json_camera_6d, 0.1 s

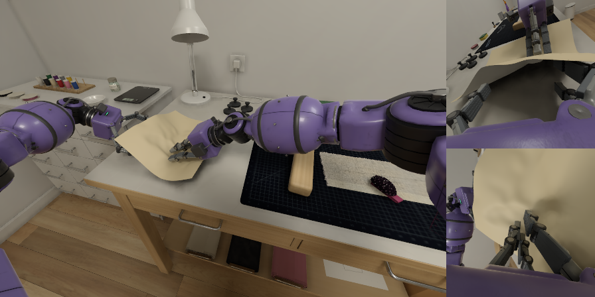R -158 7 612, -81 25 53, 50 76 41, 3. L -269 -50 652, 93 29 24, -7 75 -66, 128. Camera 429, 0 -78 -63
{"right": {"position": [-0.158, 0.007, 0.612], "rotation": [0.302, -0.599, 0.742, 0.505, 0.760, 0.409], "gripper": 0.003}, "left": {"position": [-0.269, -0.050, 0.652], "rotation": [0.371, -0.592, -0.715, -0.069, 0.750, -0.657], "gripper": 0.128}}

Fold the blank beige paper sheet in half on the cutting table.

{"right": {"position": [-0.159, 0.018, 0.620], "rotation": [0.306, -0.598, 0.741, 0.504, 0.762, 0.407], "gripper": 0.007}, "left": {"position": [-0.269, -0.050, 0.652], "rotation": [0.372, -0.592, -0.715, -0.069, 0.750, -0.657], "gripper": 0.127}}
